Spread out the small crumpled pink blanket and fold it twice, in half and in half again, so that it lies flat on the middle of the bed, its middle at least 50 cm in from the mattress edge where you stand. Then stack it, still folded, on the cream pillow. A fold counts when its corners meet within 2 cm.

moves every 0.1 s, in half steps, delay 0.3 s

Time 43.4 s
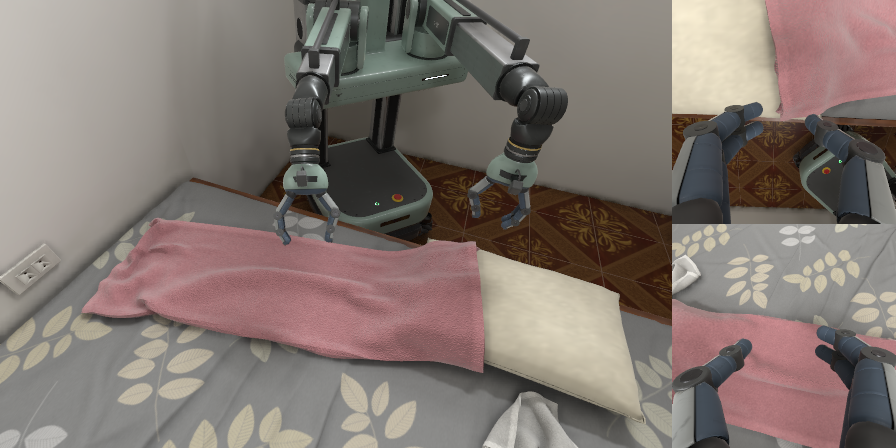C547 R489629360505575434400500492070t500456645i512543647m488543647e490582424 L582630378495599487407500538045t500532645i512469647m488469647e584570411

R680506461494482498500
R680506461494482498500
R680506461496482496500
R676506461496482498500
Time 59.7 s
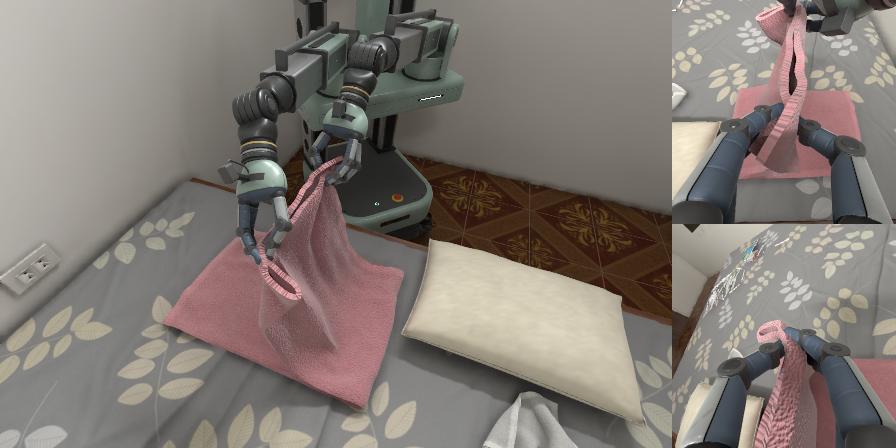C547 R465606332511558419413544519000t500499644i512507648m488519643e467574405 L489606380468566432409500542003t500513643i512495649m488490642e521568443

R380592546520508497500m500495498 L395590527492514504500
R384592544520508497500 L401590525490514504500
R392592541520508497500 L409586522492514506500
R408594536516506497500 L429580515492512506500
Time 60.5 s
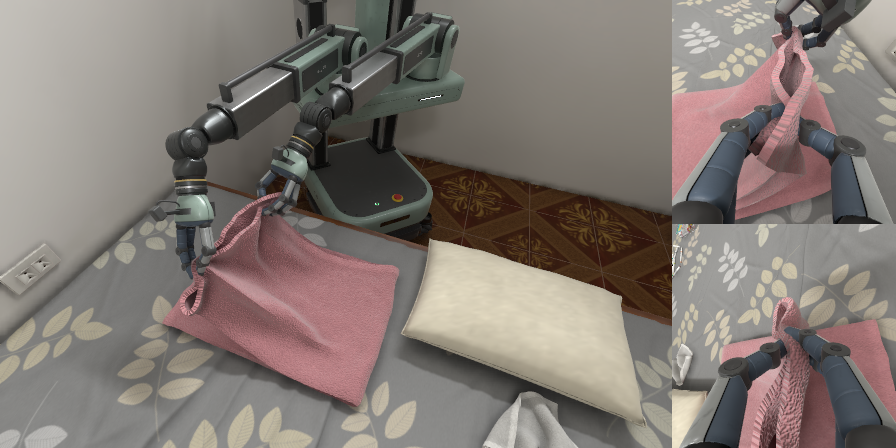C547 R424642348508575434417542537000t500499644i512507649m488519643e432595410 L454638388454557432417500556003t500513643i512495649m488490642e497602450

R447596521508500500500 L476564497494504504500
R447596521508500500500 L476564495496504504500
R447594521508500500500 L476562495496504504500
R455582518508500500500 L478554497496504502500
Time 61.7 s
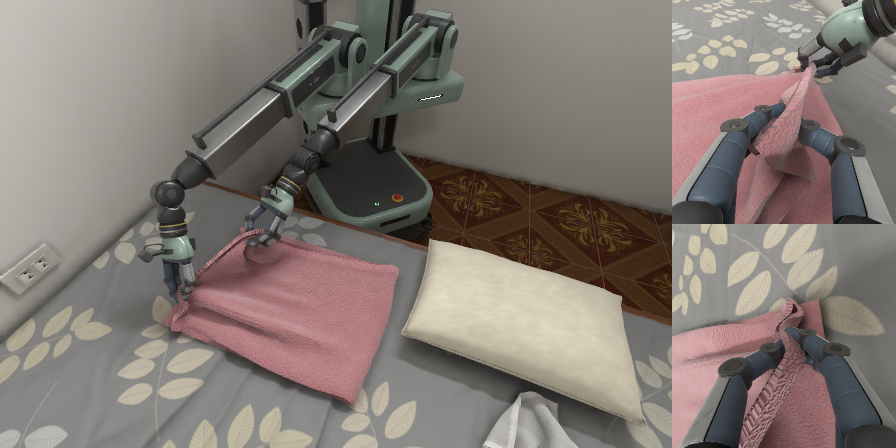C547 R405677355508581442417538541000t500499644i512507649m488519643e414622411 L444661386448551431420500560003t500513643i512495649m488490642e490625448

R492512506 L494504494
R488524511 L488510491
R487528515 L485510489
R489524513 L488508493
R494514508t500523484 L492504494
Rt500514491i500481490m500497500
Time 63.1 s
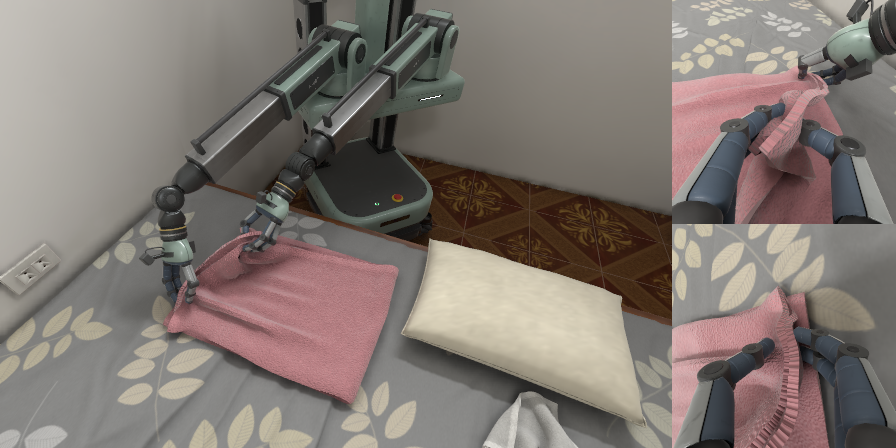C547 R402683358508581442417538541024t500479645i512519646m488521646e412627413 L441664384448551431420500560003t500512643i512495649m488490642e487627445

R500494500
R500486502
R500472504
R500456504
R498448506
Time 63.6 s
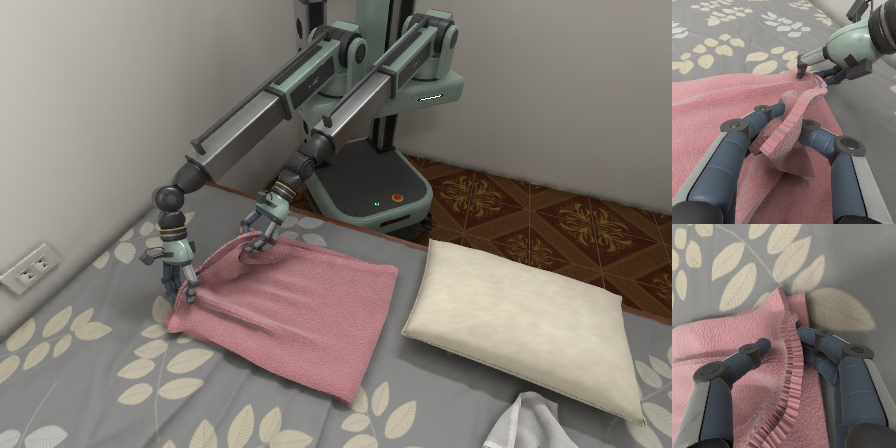C547 R402682358508581442417538541027t500477645i512521646m488521646e412627413 L441664384448550431420500560003t500512643i512495649m488490642e487627445

R498456504
R500470504
R500484502
hold
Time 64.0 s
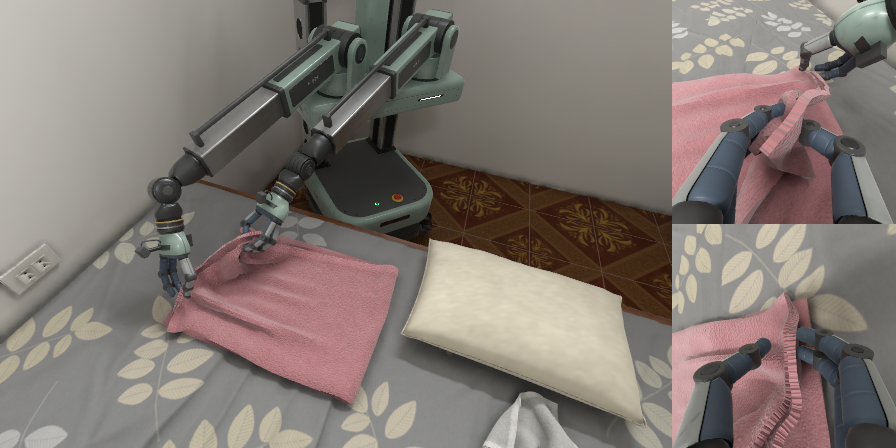C547 R402676359508581442417538541027t500477645i512521646m488521646e412622414 L441664384448550431420500560003t500512643i512495649m488490642e487627445

hold
hold
hold
hold
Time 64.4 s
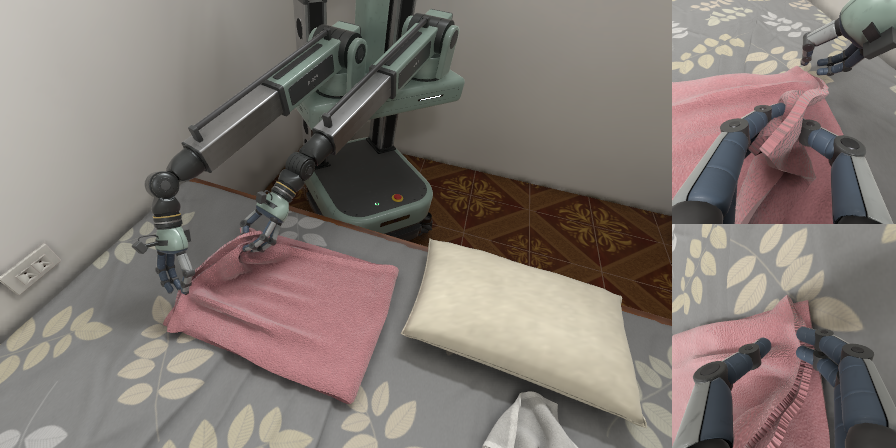C547 R402673359508581442417538541027t500477645i512521646m488521646e412619414 L441664384448550431420500560003t500512643i512495649m488490642e487627445

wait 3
R503488514504496504500 L513492487498498502500
R506474532508492508500 L527486475
R509456558517486515500 L538478462498496502500
R514444577525482519500t500496500i500505500m500505500 L542476458498494502500
R523448595531478521500 L535482468
R531460601533480518500t500496500 L521488481
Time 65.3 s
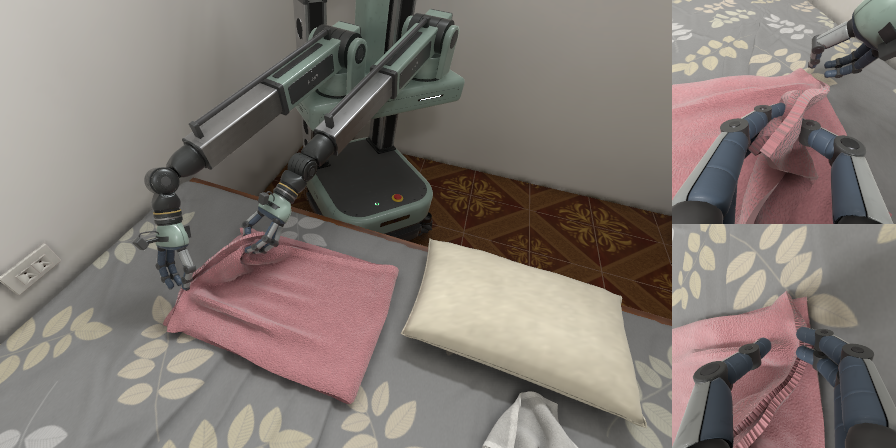C547 R402670364507584446414533539027t500477645i512521646m488521646e413614417 L444662381449550430419500559003t500512643i512495649m488490642e490626443

R541482606535482512500
R549500608536484508500
R555512609536484506500
R557516609536484506500
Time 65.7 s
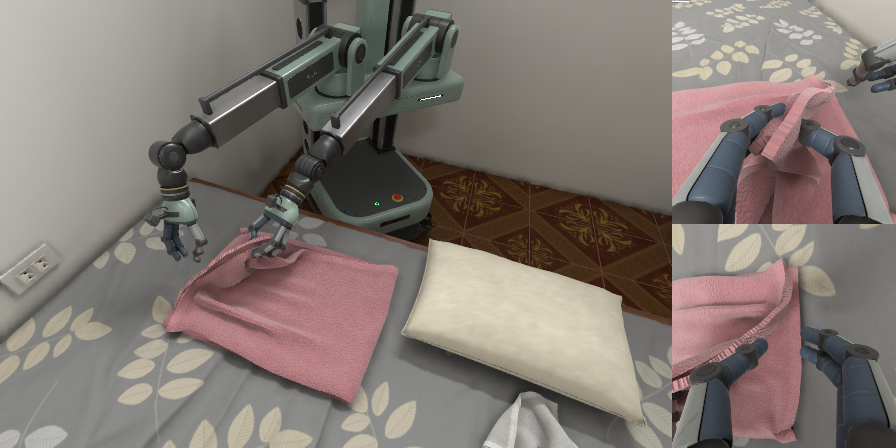C547 R406663378503592460408518534035t500474645i512526646m488525646e418606422 L448660376450549429418500557003t500512643i512495649m488490642e493625440

R559518609536486504500
R559518605536486504500
R553516594532488504500
R542512576528490503500
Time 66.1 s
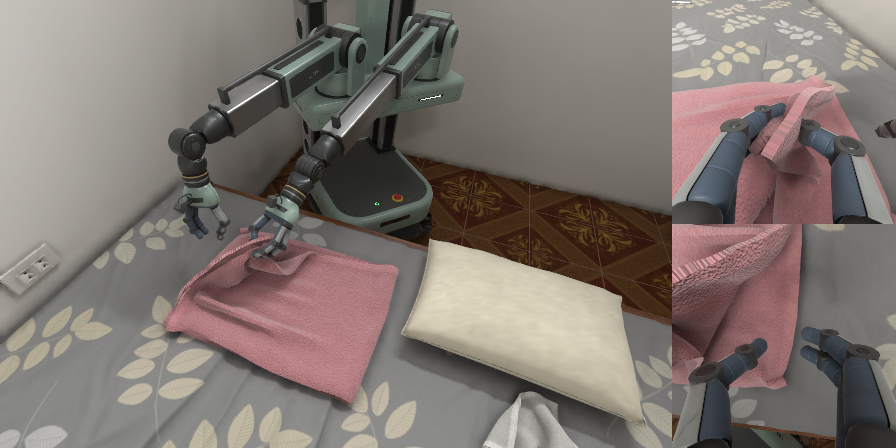C547 R416666400502598482404507527036t500473645i512526646m488526646e429603431 L448660376450549429418500557003t500512643i512495649m488490642e493625440

R528508549518494501500
R515504525
hold
hold
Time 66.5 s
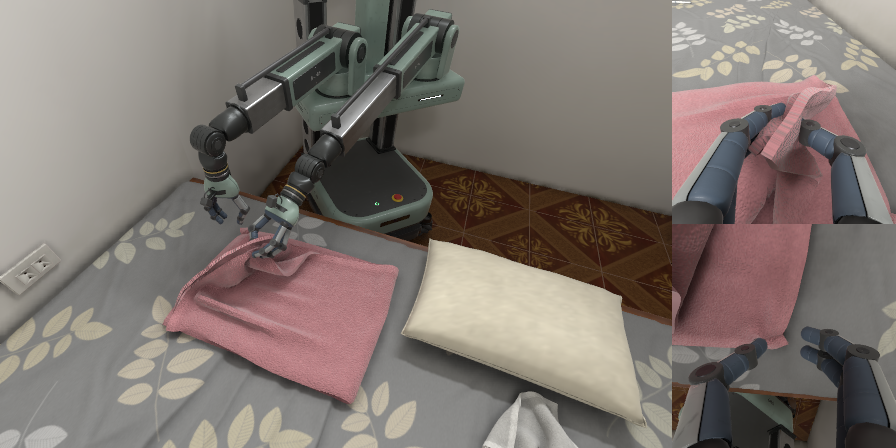C547 R423669414500600498402501522036t500473645i512526646m488526646e437604436 L448660376450549429418500557003t500512643i512495649m488490642e493625440

hold
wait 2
R498496504496488502500t500492500i500508500m500508500
R492498506490476504500
R486498511480454509500
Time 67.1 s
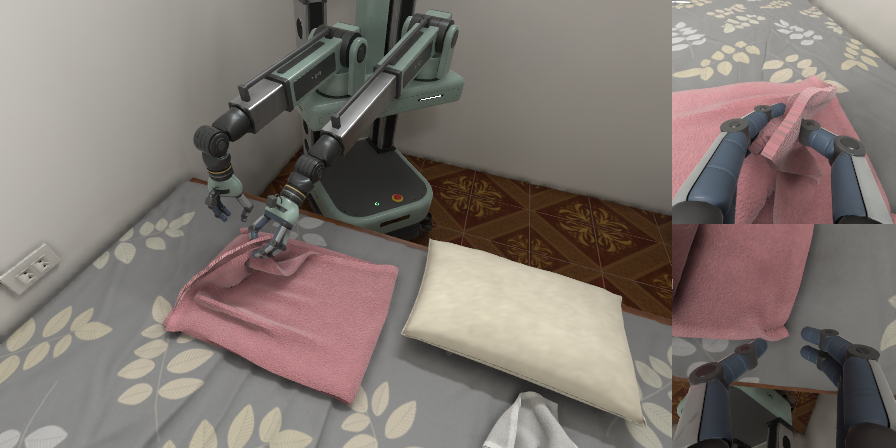C547 R424669415500600500402500521036t500473645i512526646m488526646e438605436 L448660376450549429418500557003t500512643i512495649m488490642e493625440

R481500515471434513500
R477500519467422516500
R473502521465418518500
R473502521463416518500
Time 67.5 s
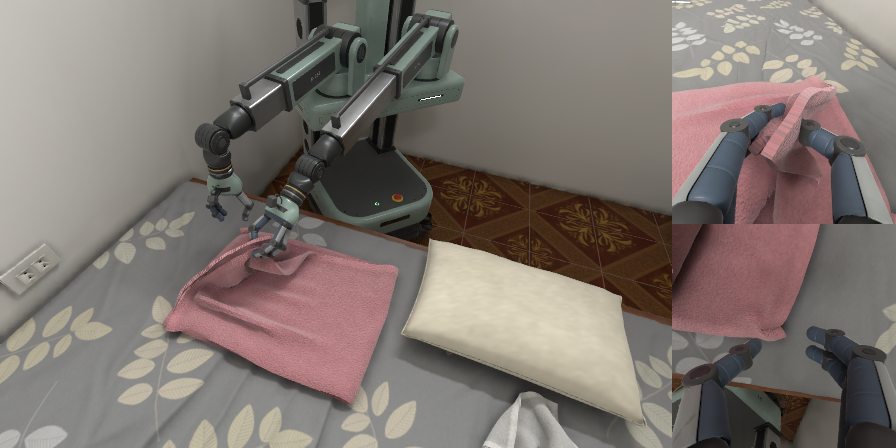C547 R423669416499600495400499509049t500466645i512533646m488533647e438605440 L448660376450549429418500557003t500512643i512495649m488490642e493625440

R471502519463416518500
R471500519463416518500
R471502519463416518500
R471504519461416520500
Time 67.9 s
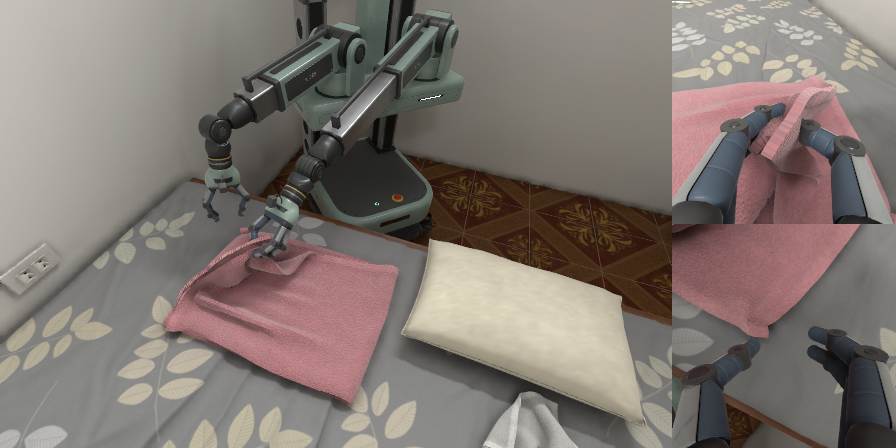C547 R418670419498595470411485458051t500465645i512534646m488534646e435608458 L448660376450549429418500557003t500512643i512495649m488490642e493625440

R471508517457418522500
R473516515453422522500
R475522515447426525500
R475528513443430525500
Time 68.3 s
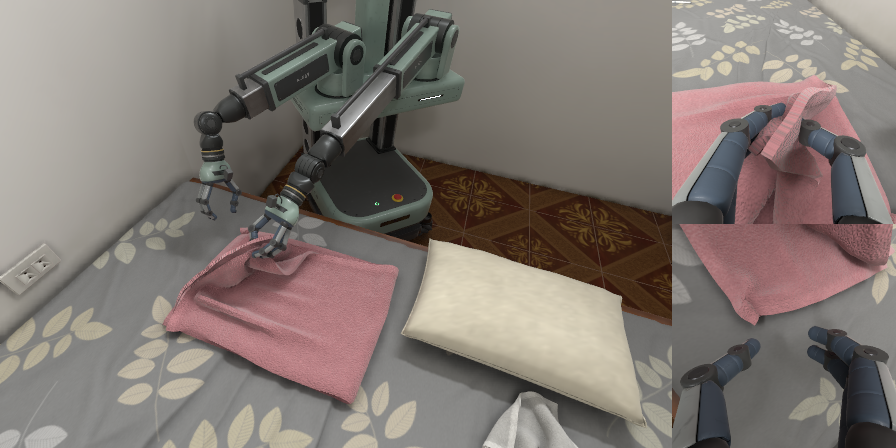C547 R413670422509587451443464426051t500465645i512534646m488534646e425613469 L448660376450549429418500557003t500512643i512495649m488490642e493625440

R473530513441432527500
R473530511441432527500
R473530511443432525500
R476526509449438522500
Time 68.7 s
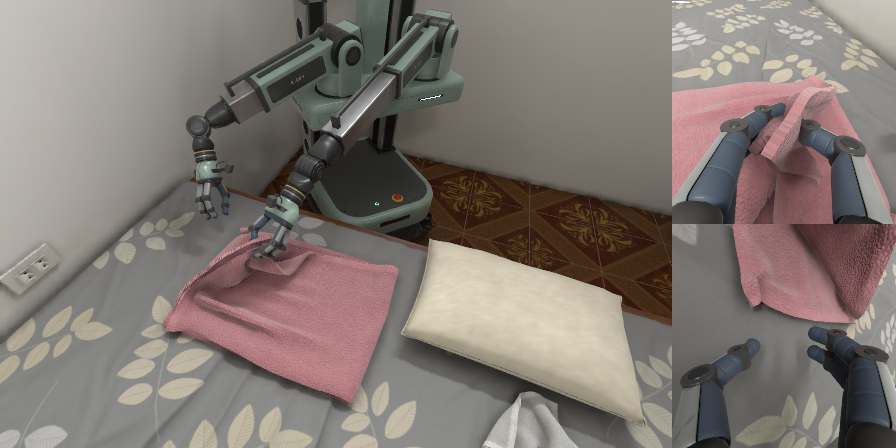C547 R409674424521573435478439424051t500465645i512534646m488534646e417622476 L448660376450549429418500557003t500512643i512495649m488490642e493625440

R480520507459450518500
R490512504475468511500
R496504502
R500500502
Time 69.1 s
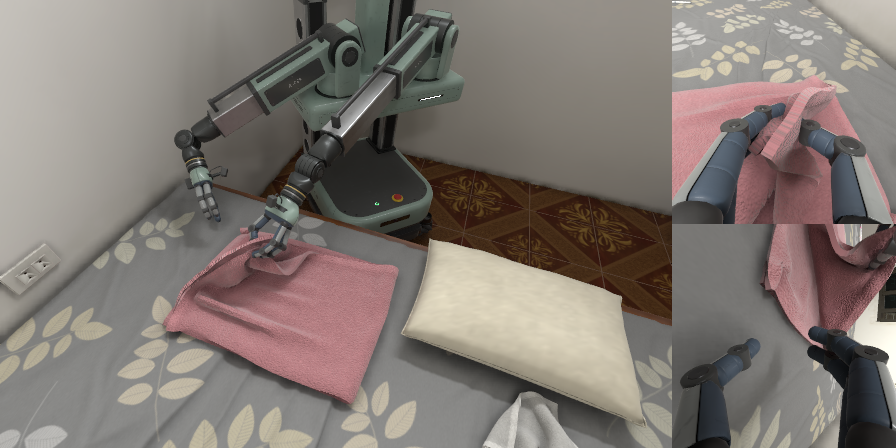C547 R405679425540553426515416448051t500465645i512534646m488534646e401636480 L448660376450549429418500557003t500512643i512495649m488490642e493625440

hold
hold
L495502512502500500500
L487508525506500500500
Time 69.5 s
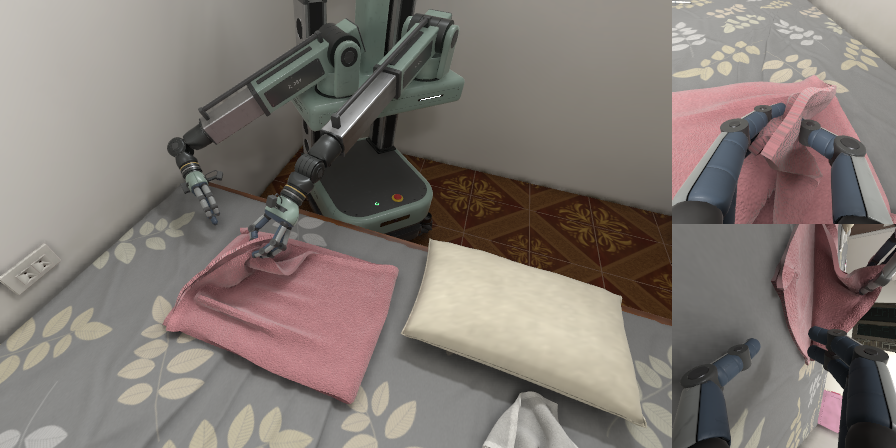C547 R404680426548547426526412460051t500465645i512534646m488534646e395641480 L448660376450549429418500557003t500512643i512495649m488490642e493625440

L476516547512502499500
L469520562518502497500
L462524574520502497500
L460526580522502497500
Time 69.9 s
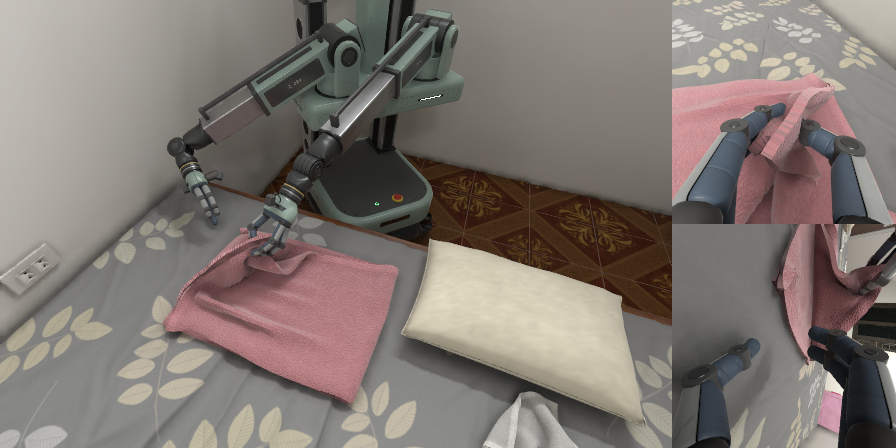C547 R403680426548547426526412460051t500465645i512534646m488534646e395641480 L447661379450550430418499557003t500512643i512495649m488490642e492625441

L460528578522502497500
L462530574522502497500
L465534562520502499500
L470540549518500499500
